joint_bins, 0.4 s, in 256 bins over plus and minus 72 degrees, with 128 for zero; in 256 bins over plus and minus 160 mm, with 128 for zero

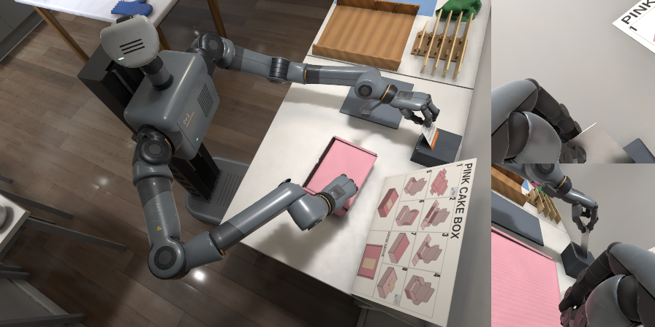R joints 59 71 -59 110 91 -30 -6, 625 -103 942, 19 28 -94, 55 76 34, 0, tips 17 42 123, 24 51 124, 6 49 123, -14 43 57. L joints 43 27 -8 59 -129 21 160, 835 190 956, 68 -14 -72, -70 15 -70, 0, tips 17 -41 122, 24 -53 124, 6 -54 123, -13 -42 59. Torso joints 581. Base. Camera 564 -433 1768, -28 37 -89, 93 32 -17

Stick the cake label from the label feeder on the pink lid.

128 128 129 127 131 127 124 0 128 128 128 128 128 128 128 128 128 128 128 128 129 122 141 134 118 139 126 0 128 127 127 127 129 127 128 128 128 128 127 127 128 128 128 128
